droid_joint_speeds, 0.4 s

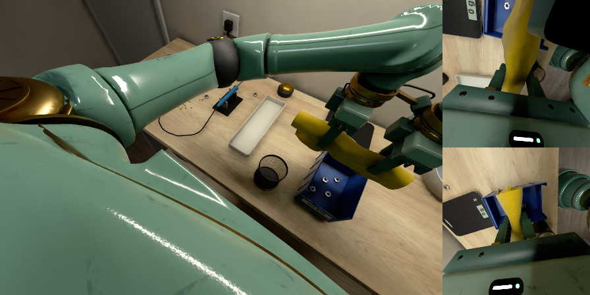R joints 88 34 -81 105 130 -120 22, 433 -132 198, -5 -1 -100, -100 0 5, 22. L joints 78 5 -69 85 130 -140 40, 435 -16 200, -8 -1 -100, -100 0 8, 41. Torso joints 404. Base. Head 38 60. Camera 97 45 543, 39 30 -87, 62 -79 0

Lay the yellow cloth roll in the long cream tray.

[0.00, -0.01, 0.01, 0.00, -0.01, 0.01, 0.00, 0.83, 0.00, 0.02, 0.00, 0.02, 0.01, 0.00, 0.00, 0.65, 0.000, 0.000, 0.001, 0.049, 0.00, 0.00]
